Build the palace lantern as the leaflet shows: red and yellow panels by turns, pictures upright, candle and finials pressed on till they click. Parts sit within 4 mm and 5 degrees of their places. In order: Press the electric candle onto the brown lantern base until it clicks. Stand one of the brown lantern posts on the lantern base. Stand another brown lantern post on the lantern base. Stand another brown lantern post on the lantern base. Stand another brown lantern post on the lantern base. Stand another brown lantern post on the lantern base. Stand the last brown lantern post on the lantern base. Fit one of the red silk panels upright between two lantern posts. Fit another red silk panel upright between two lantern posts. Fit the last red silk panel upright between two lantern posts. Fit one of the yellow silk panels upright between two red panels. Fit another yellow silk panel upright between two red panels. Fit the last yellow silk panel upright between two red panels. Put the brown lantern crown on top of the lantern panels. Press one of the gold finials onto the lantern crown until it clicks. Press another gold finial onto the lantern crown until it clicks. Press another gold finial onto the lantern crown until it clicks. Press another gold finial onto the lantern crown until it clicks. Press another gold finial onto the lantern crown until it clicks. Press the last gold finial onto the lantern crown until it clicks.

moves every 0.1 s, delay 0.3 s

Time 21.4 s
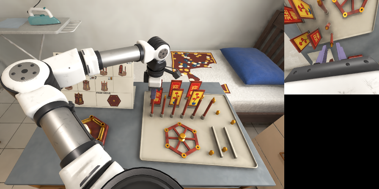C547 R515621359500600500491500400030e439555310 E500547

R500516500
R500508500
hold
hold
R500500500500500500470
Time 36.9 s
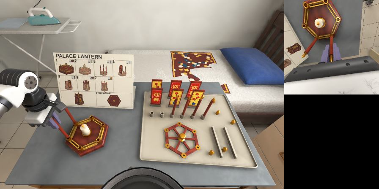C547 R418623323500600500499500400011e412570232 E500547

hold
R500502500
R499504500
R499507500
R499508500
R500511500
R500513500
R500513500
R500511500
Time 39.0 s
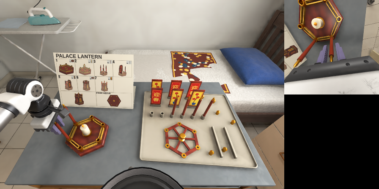C547 R418630323500600500499500400026e412573232 E500547

R500474500
R500463500
R502458501500500500504
R508458502
R516464505
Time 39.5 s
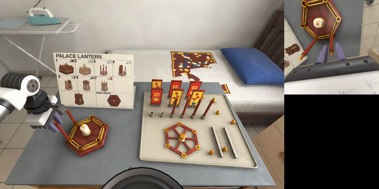C547 R418624323500600500499500400026e412571232 E500547

R531475509
R544484513
R553493516
R555497517
R555499516
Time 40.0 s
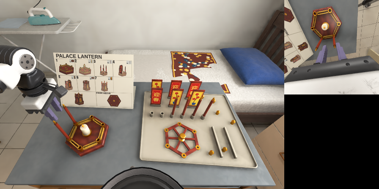C547 R424607324500600500499500400030e413561235 E500547

R555499516
R555499516
R555500516
R555500516
R555499516
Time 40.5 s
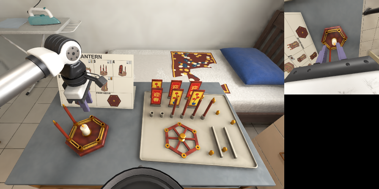C547 R454605333499600500499500400030e413555251 E500547

R555499516
R555499516501500499500
R555499516
R555499516
R555499516
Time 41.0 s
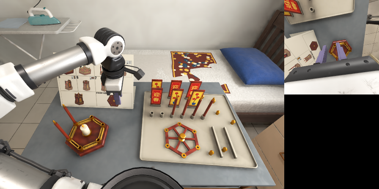C547 R482604341499600499499499400030e418550273 E500547

R555499516e530503549
R555499517e532511550
R555500516e535509546
R555500516
R554502515
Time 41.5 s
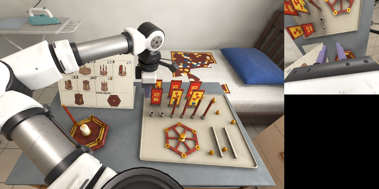C547 R510604349500600500499500400030e432546298 E500547

R550508514
R543515513
R529522509
R514525504
R504519501
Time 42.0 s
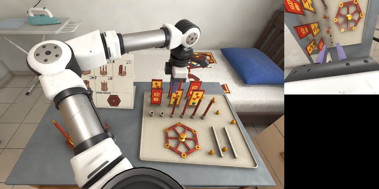C547 R536606356499600500499500400030e452548318 E500547

hold
R500501500
R500500500
hold
hold
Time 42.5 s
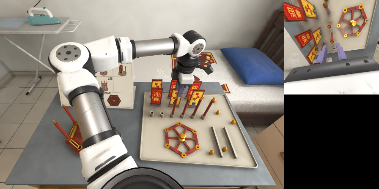C547 R542614358500600500499500400030e458552324 E500547

hold
R500509500
R500520500
R500531499
R499535500
R500533500
R500529500
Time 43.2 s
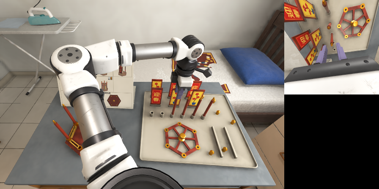C547 R542617358500600500499500400030e458553324 E500547

R500522500
R500516500
R500508500
hold
hold
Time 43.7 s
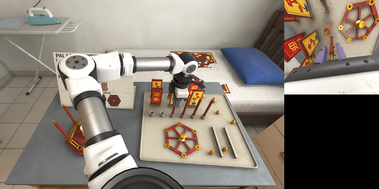C547 R542633357500600500499500400030e458560326 E500547

R500499500500500500470
hold
hold
hold
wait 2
R500499500
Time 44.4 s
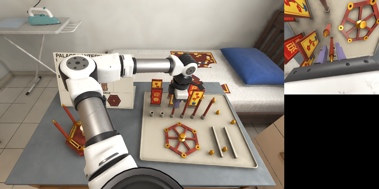C547 R542635357500600500499500400021e458561326 E500547

R500489500
R500477500
R499467500
R496464500
R483466499
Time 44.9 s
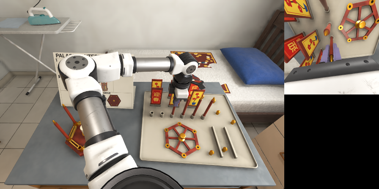C547 R542632357500600500499500400011e458561326 E500547

R468472498
R453482496
R446490496
R448495496
R456497497
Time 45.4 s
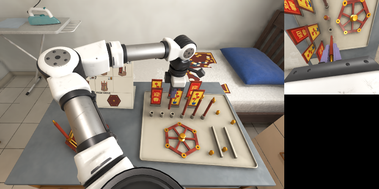C547 R533616357500600500499500400011e453553321 E500547

R474499498
hold
hold
hold
hold
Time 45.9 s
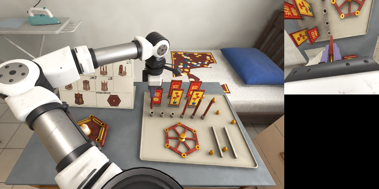C547 R513614356500600500499500400011e437552307 E500547

R483499499
R465498498
R450497497
R445497496
R442497496
